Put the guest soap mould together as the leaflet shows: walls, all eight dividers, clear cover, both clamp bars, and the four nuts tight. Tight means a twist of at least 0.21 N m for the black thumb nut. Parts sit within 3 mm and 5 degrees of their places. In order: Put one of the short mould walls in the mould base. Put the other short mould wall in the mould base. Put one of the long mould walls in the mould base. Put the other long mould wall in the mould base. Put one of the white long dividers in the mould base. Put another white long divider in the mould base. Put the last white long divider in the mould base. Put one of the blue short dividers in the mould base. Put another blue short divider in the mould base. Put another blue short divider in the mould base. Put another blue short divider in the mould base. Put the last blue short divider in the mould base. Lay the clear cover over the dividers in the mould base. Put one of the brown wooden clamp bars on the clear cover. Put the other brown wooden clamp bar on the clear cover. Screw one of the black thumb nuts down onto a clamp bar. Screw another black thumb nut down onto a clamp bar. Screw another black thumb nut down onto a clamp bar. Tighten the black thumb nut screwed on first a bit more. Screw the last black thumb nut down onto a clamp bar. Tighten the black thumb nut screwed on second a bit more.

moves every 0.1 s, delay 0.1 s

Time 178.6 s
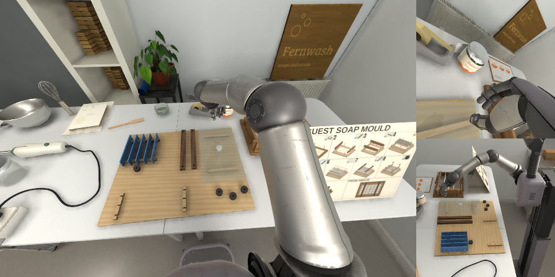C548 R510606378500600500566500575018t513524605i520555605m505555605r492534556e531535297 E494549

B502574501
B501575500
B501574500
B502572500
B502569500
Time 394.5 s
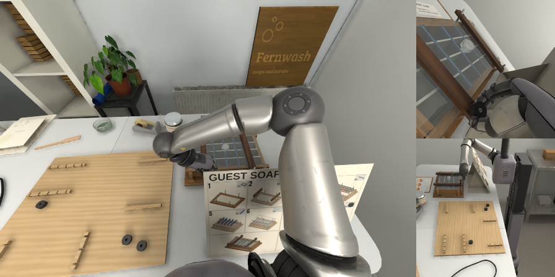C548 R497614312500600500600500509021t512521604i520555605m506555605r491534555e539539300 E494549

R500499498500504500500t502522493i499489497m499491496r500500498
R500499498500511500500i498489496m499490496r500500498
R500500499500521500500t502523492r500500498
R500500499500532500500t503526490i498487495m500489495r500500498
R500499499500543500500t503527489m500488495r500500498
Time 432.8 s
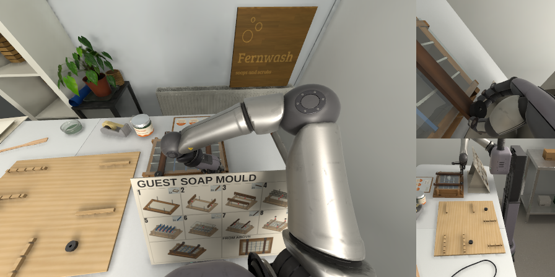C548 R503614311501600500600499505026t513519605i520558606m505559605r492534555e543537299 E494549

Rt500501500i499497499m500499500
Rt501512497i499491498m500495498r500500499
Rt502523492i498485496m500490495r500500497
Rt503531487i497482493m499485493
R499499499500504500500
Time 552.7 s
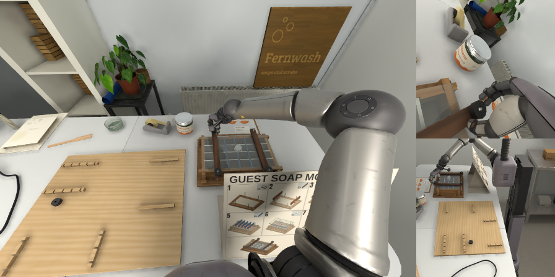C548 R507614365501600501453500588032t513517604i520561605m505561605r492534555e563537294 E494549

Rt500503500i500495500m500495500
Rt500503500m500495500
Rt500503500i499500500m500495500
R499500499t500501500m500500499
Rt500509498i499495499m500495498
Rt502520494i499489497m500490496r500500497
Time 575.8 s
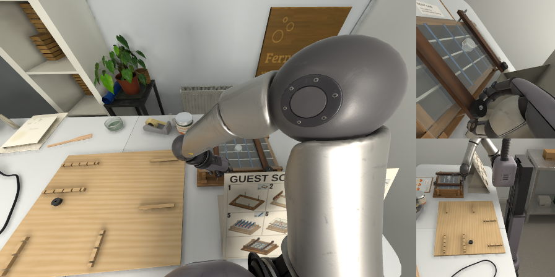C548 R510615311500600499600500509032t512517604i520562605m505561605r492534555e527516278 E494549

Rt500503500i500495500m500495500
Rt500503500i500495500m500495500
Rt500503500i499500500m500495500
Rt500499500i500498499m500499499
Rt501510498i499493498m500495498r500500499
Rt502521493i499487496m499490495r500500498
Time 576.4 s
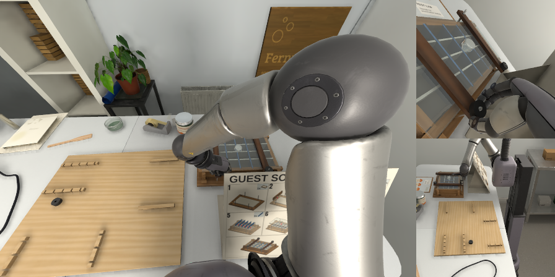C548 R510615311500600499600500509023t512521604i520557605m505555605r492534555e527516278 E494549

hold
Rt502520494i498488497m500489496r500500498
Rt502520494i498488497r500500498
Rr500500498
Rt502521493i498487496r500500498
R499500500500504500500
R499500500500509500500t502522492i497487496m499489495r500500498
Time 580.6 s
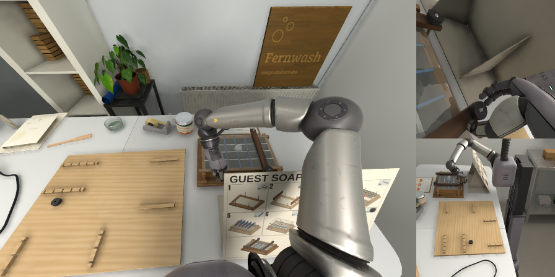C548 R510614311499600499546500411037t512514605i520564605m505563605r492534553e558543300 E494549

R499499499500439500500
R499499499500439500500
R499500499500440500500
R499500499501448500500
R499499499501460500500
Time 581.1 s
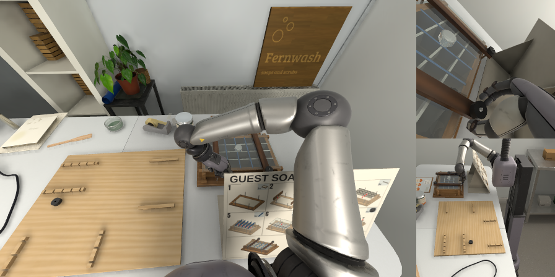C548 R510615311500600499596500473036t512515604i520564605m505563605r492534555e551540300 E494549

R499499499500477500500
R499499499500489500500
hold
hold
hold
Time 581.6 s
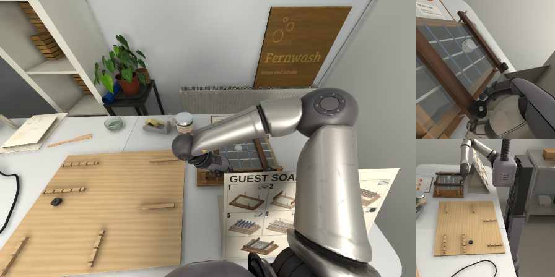C548 R510614311500600500600500510036t512515604i520564605m505563605r492534555e551538299 E494549

Rt500505500i500495500m500495500
hold
hold
Rt500504500i500495500m500495500
Rt500504500i500495500m500495500
Rt500504500m500495500
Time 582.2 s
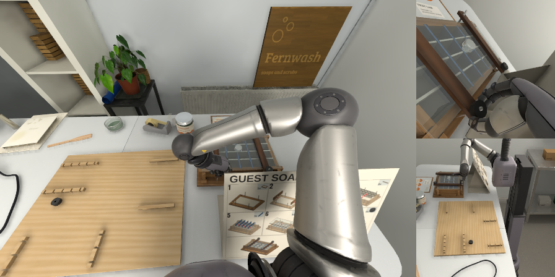C548 R510614311500600500600500509026t512520604i520559605m505558605r492534555e551538299 E494549

Rt500501500i500499500m500499500
Rt501512497i499495499m500495498r500500499
Rt502523491i498489496m500490495r500500497
Rt503530487i498485494m500486493
Rt503528488i498485495
R500499499t503529488i498484495m499485494r500500498
Rr500500498
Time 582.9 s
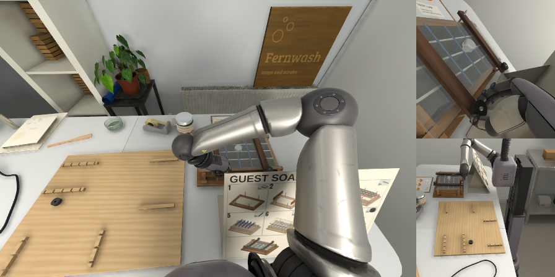C548 R510615311500600500600500509019t513524604i520556605m505555605r492534552e551538299 E494549

Rr500500498
R500499499500502500500
R500499499500506500500r500500498
R499499499500512500500
R499499499500518500500
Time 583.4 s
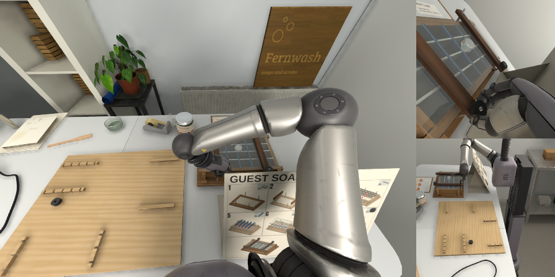C548 R510615311500600500600500505019t512523604i521555605m504554605r492534550e552538299 E494549

R499499499500525500500r500501498
R500499499500531500500
R500499499500535500500
R500499498500537500500
R500499498500538500500t511528488r500501499
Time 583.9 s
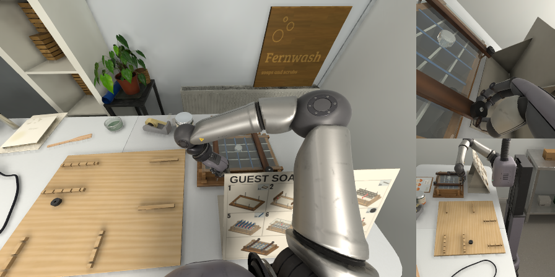C548 R510615311500600499596500471017t507524604i522554605m504554605r492535547e551540300 E494549

R499499498500538500500e509508503
R499499498500538500500t514528488
R499499498500538500500
R499499499500533500500t516528488i496486495
R499499499500526500500
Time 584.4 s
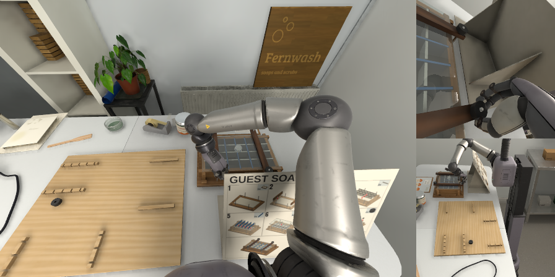C548 R510615311500600499562499421016t505525603i521553605m504554605r492536546e554543301 E494549

R499499499500518500500
R499499499500514500500t518529487
R499499499500513500500
R499499499500513500500
R499499499500498500500t519529487i496485494m500486493
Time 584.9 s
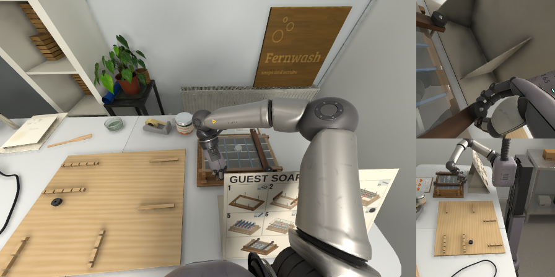C548 R510615311500600499542499409016t505525603i521553605m504554605r492536546e557544300 E494549

hold
Rt521529486
hold
hold
Rt513521493i499490497m501492497
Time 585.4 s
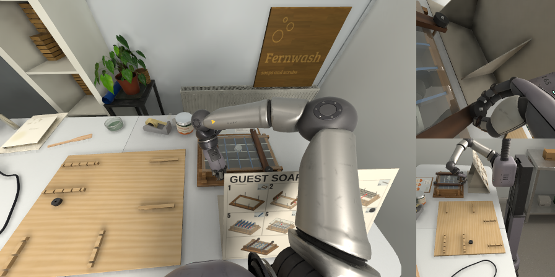C548 R510615311500600499544499410017t507524604i519554605m504553604r492536546e557544301 E494549

Rt503505499i500497499m500498499
Rt499499500i500501500m500501500
R500498499t500498500i499502500m499502500
R500488499t501497500i499503500m499503500
R499476499500499500500t502494500i500505500m500505500r500500501
R495466501500495500500t504490500i500509500m501509500r500499504
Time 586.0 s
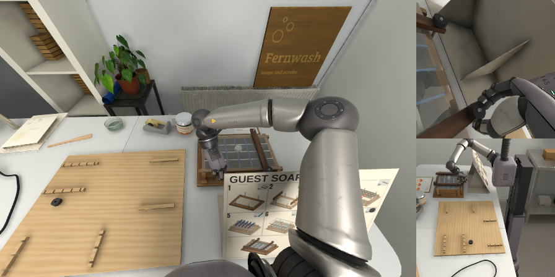C548 R510613311500600499543499410023t506521604i519557605m504556605r492536546e557543300 E494549

R490465502500489500500t505492500i500506500r500498506
R485473504501484500500t504496501i500504500r500498507
R482484505501480500500t503500501
R480493506501478500500r500500503
R480498506500477500500t501501500
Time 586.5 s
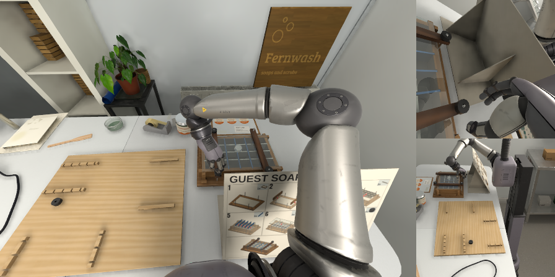C548 R505602313500600500560500420039t512513605i519564605m505565605r492534554e553538299 E494549

R480499506500478500500m501500500r500500501
R481500506500478500500e475498501
R481500506501478500500e474494498
R481500506501477500500e474493496
R480499506500477500500e474492495
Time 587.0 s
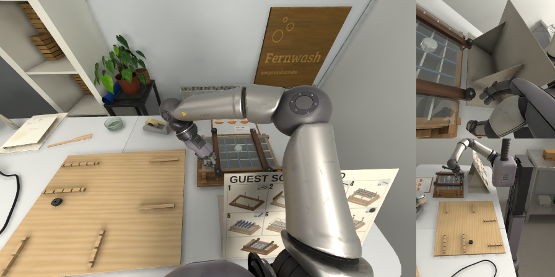C548 R497602316500600500583500444038t512514604i520564605m506565605r492534555e542538300 E494549

R480499506500477500500e474491493
R481499507500478500500e474489491
R481500507501478500500e476490490
R481499507501478501500e479493491
R481500506500478501500e482497494
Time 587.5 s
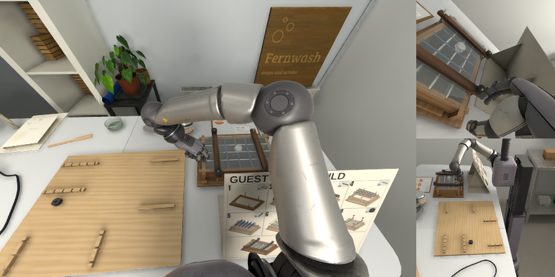C548 R489602319500600500597500475038t512514604i520564605m506565605r492534555e530534297 E494549

R481499506500478500500e483496493
R481499506500477500500e482494491
R481499506500477500500e483495491
R481499506500477500500
R481500506501478500500
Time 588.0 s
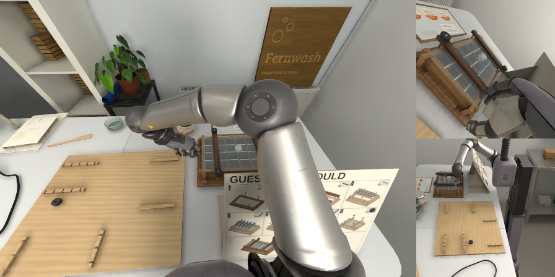C548 R481602322500600499600500508038t512514604i520564605m506565605r492534555e523532293 E494549

R481500506501478500500
R481500506500478500500
R481499506500478500500
R481499506500478500500
R483499506500480501500
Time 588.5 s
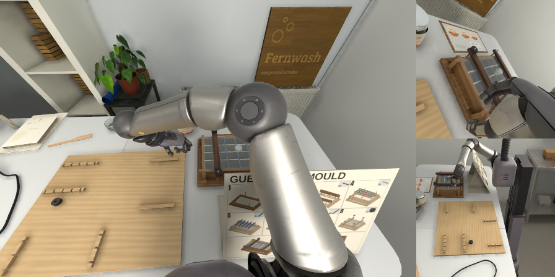C548 R473601325500600500592500540038t512514604i520564605m506565605r492534555e518533292 E494549

R486500504500483501500
R489500503500487501500
R494499501501492500500
R497499500
hold
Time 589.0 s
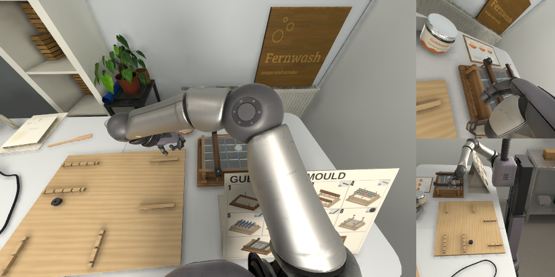C548 R468601326500600500581500558038t512514604i520564605m506565605r492534555e517533292 E494549

R500500500500500500500
hold
hold
R500499499
hold
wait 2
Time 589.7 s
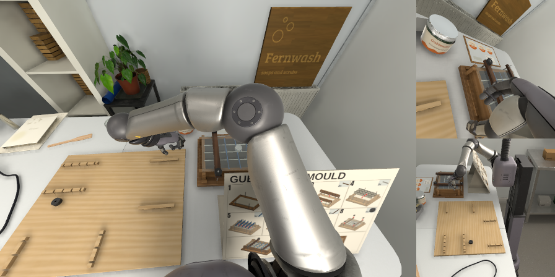C548 R468601327500600500581500559038t512514604i520564605m506565605r492534555e517533292 E494549

R500499499
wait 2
B496501500
B485504500
B470508500
B455511500
B446514500
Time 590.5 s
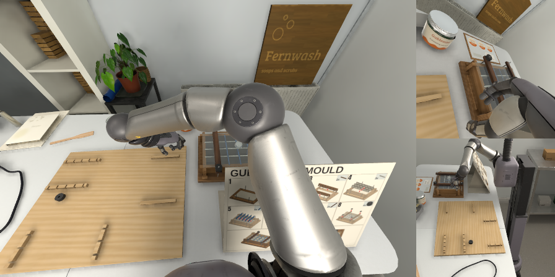C549 R468602325500600499581501558038t512514604i520564605m506565605r492534555e517532292 E494549

B444514500
B449513500
B459510500
B474507500
B490504500
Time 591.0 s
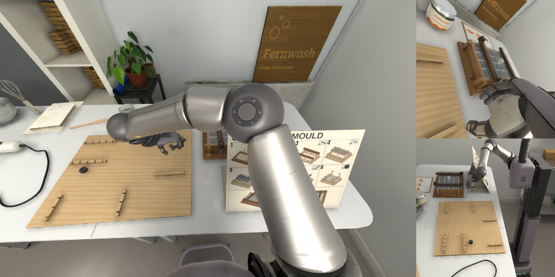C548 R468601327500600500581500559038t512514604i520564605m506565605r492534555e518533295 E494549

B499507500
B501515500
B500526500
B498536500
B497545500
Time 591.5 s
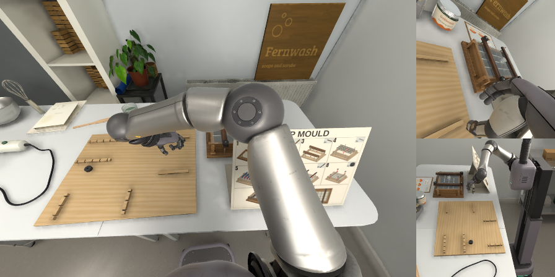C548 R467601326500600500581501559038t512514604i520564605m506565605r492534555e518533291 E494549

B497553500
B498560500
B497565500
B497569500
B497572500
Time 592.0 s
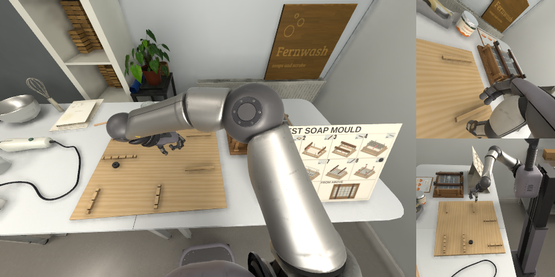C548 R468601326500600500581500559038t512514604i520564605m506565605r492534555e520533292 E494549

B497573500
B496573500
B496571500
B497567500
B497562500
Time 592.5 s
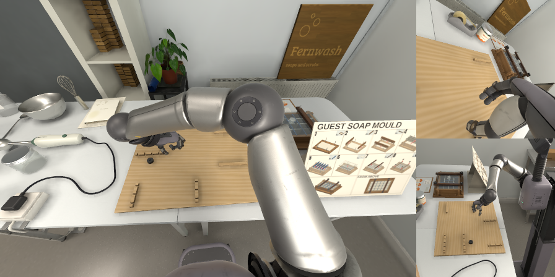C548 R468601327500600500581500558038t512514604i520564605m506565605r492534555e521533292 E494549

B497556500
B498550500
B499541500
B499532500
B499521500
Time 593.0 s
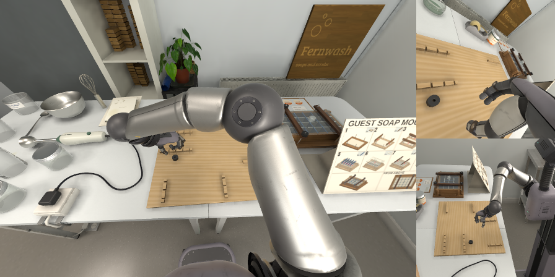C548 R468601327500600500581500558038t512514604i520564605m506565605r492534555e520533292 E494549

B499511500
hold
hold
hold
hold
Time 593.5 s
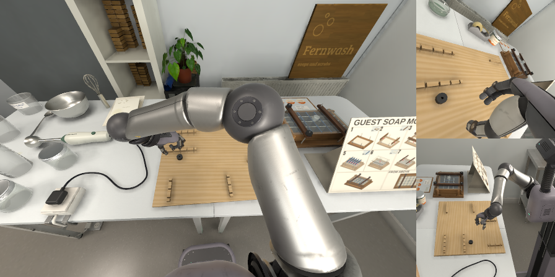C548 R468601327500600500581500558038t512514604i520564605m506565605r492534555e517533292 E494549

hold
hold
hold
R501500501
R504504507
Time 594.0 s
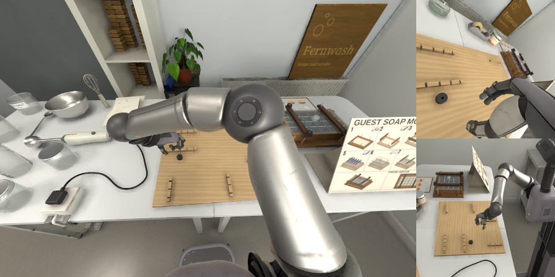C548 R468601326500600500581500559038t512514604i520564605m506565605r492534555e517533292 E494549

R507510515
R510518520
R511525521
R508530516
R505533509
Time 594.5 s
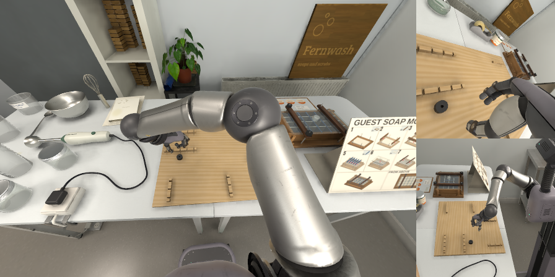C548 R471608333500600500581500558038t512514604i520564605m506565605r492534555e518536294 E494549

R502534504
R500534501
R500531500
R500526499
R500516499
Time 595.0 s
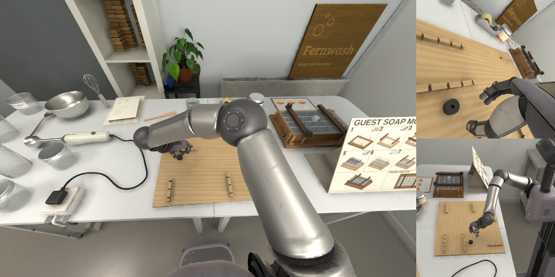C548 R472622335500600500581500559038t512514604i520564605m506565605r492534555e516543298 E494549

hold
hold
hold
R493499500t500503500i500497500m500497500
R487499500t501507499
R487499500t500503500
